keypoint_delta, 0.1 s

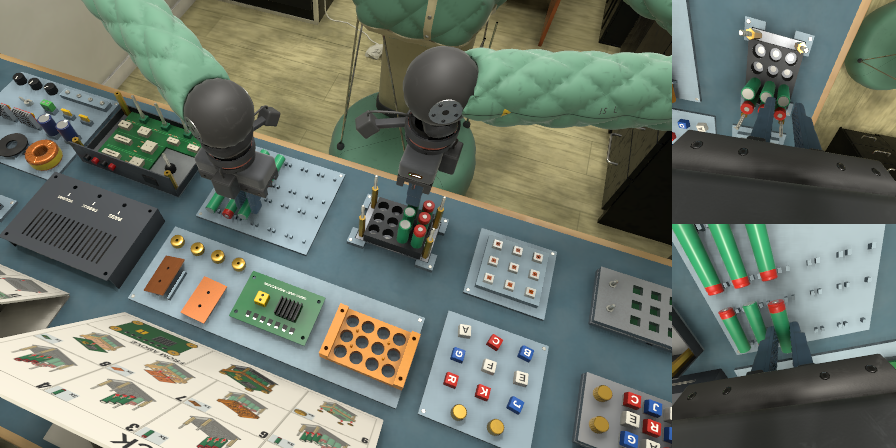R -155 665 442, 1 100 0, 93 -1 -37, 17. L 115 605 423, 0 100 0, 37 0 93, 24. Base. Camera 698, -1 86 52, 100 1 0

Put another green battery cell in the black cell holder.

R498481500524501499493500510 L500486500500501500500501500 B500500500
